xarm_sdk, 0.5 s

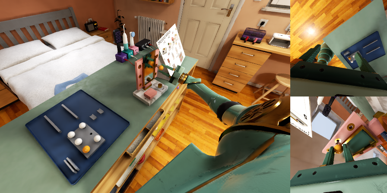R 556 -493 165, 86 46 22, -14 63 -76, 28. L 370 369 393, 1 0 -100, 87 -50 0, 110. Base. Head -36 47. Camera 116 -47 578, 55 -40 -73, -59 -81 0
right.set_servo_cartesian([555.7, -492.9, 164.9, -73.6, 37.5, -51.9])
right.set_gripper_position(217)
left.set_servo_cartesian([370.5, 369.2, 393.4, 179.8, -0.4, 60.3])
left.set_gripper_position(850)
base.move(0.0, 0.0, 0.0)
head.move(-35.9, 47.1)

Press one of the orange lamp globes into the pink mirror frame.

right.set_servo_cartesian([577.3, -488.4, 165.7, -76.1, 37.9, -53.3])
right.set_gripper_position(143)
left.set_servo_cartesian([370.3, 369.3, 393.5, 179.8, -0.4, 60.3])
